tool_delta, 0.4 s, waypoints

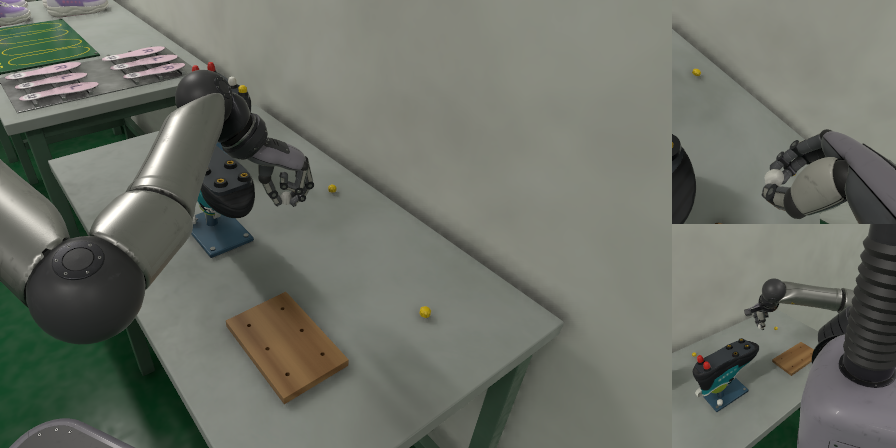R -67 441 644, 1 100 0, 95 -1 31, 10, tips 13 28 104, 19 52 105, 5 49 105, -8 35 48. Base. Camera 619, 1 61 80, 100 -2 0

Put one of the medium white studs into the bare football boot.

R599452467500501427490t501510497i499494498m500496498r500500500 B500500500
